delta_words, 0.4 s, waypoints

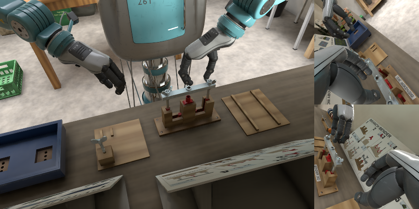R -130 361 417, 29 95 8, 80 -20 -57, 24, tips 15 28 124, 21 67 125, 4 66 125. L 87 380 460, 0 100 0, 97 0 26, 34, tips 15 -22 124, 21 -72 126, 4 -72 126. Base. Camera 565, -4 72 69, 100 6 0

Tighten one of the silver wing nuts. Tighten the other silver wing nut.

R left 27 up 4 near 6 tipnear 2 ccw 9 tipright 5 open 1t500500500i500501500m500500500 L left 1 down 4 near 1 cw 3 open 1t500501500i500500500m500500500 B500500500
